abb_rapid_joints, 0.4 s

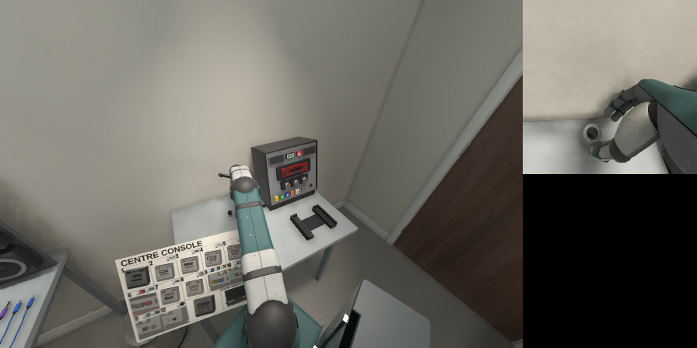R joints 37 66 53 26 28, 692 -435 77, 18 22 -96, 51 -85 -10, 47, tips 15 16 124, 21 78 125, 4 78 125. Torso joints 600. Base. Head -50 36. Camera -4 106 808, 52 -62 -58, -77 -64 0
MoveAbsJ [36.7,66.3,53.2,25.8,28.2], vmax, fine, tool0;
g_MoveTo 47.2;
Set_thumb [15.2,15.7,124.1];
Set_index [21.0,77.9,125.1];
Set_middle [4.3,77.9,125.0];
Set_torso [599.8];
Set_base [0.0,0.0,0.0];
Set_head [-50.0,35.6];

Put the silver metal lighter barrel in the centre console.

MoveAbsJ [36.3,67.8,52.3,25.3,28.5], vmax, fine, tool0;
Set_thumb [15.1,15.9,124.3];
Set_index [21.2,77.6,125.3];
Set_middle [4.3,78.2,124.8];
Set_head [-50.1,35.6];
